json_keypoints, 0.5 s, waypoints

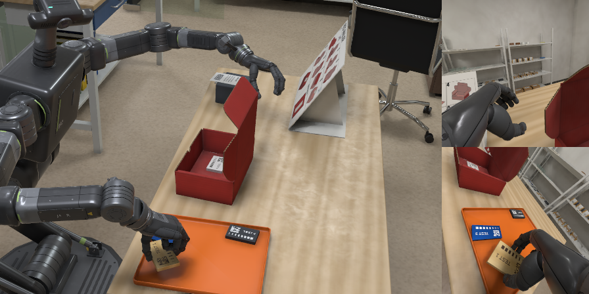R 511 -439 56, 1 1 -100, 84 55 2, 50, tips 15 9 124, 23 74 126, 7 74 125, -10 40 59, -21 39 54. L 700 188 188, 26 -62 -74, -91 9 -39, 42, tips 15 -18 125, 21 -75 126, 4 -75 125, -13 -76 121, -27 -78 109. Base. Camera 757 -1479 1017, -10 84 -53, 99 14 4
{"right": {"points": [509.6, -440.9, 175.9, 482.1, -458.3, 55.3, 540.4, -420.1, 56.6], "thumb": [14.6, 9.5, 124.5], "index": [23.3, 74.4, 125.6], "middle": [6.5, 74.1, 125.2], "ring": [-9.9, 40.0, 59.5], "little": [-21.2, 39.5, 53.9]}, "left": {"points": [668.8, 262.1, 276.9, 671.3, 190.6, 175.6, 728.0, 184.8, 200.1], "thumb": [15.4, -18.0, 124.9], "index": [21.0, -74.9, 125.6], "middle": [4.0, -75.1, 125.5], "ring": [-12.6, -75.9, 121.3], "little": [-27.4, -77.9, 109.1]}, "base": [0.0, 0.0, 0.000]}

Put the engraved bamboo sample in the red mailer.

{"right": {"points": [511.4, -302.8, 224.4, 487.5, -311.0, 103.9, 539.0, -292.2, 104.9], "thumb": [15.9, 30.9, 122.2], "index": [22.4, 64.9, 124.2], "middle": [6.2, 65.6, 123.1], "ring": [-9.8, 41.3, 56.8], "little": [-21.3, 40.8, 52.0]}, "left": {"points": [668.5, 263.0, 276.5, 671.0, 191.3, 175.4, 727.5, 185.6, 199.8], "thumb": [15.2, -17.8, 125.0], "index": [20.7, -74.6, 124.9], "ring": [-12.6, -75.2, 121.2], "little": [-26.8, -77.2, 109.0]}, "base": [-0.1, 0.0, 0.000]}
